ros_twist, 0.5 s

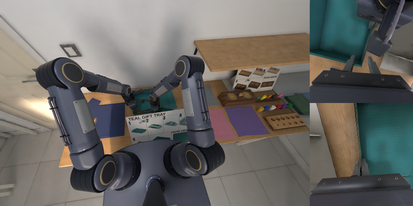R 451 -52 29, 0 8 -100, 100 1 0, 2. L 462 75 103, 2 -19 -98, -98 -20 2, 40. Base. Head -8 58. Camera 42 -9 808, 52 -7 -85, -14 -99 0

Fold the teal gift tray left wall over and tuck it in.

right_twist: {linear: {x: -0.002, y: 0.030, z: -0.002}, angular: {x: 0.00, y: 0.00, z: 0.00}}
right_gripper: {position: 0.000}
left_twist: {linear: {x: -0.021, y: 0.017, z: -0.002}, angular: {x: -0.03, y: -0.03, z: -0.33}}
left_gripper: {position: 0.040}
cmd_vel: {linear: {x: 0.000, y: 0.000}, angular: {z: 0.000}}
head: {pan: 0.00, tilt: 0.00}
